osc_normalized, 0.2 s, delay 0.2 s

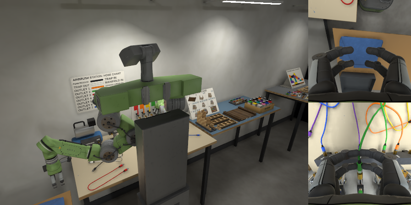R 597 -397 184, -1 0 -100, 0 100 0, 0, tips 18 -7 129, 18 6 130, -18 11 129, -18 -12 130. L 182 500 193, 0 0 -100, -100 -7 0, 26, tips 18 21 131, 18 -21 131, -18 -21 130, -18 21 131. Base. Camera -754 381 982, 81 -43 -39, -48 -88 -3

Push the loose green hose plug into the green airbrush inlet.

[0.029, -0.001, 0.002, 0.000, 0.000, 0.000, 1.00, 0.000, 0.000, 0.000, 0.000, 0.000, 0.000, 0.000, 0.000, 0.000, 0.000, 0.000, 0.000, -0.003, 0.001, 0.000, 0.000, 0.000, 0.000, 0.59, 0.000, 0.000, 0.000, 0.000, 0.000, 0.000, 0.000, 0.000, 0.000, 0.000, 0.000, 0.000, 0.000, 0.000, 0.000]
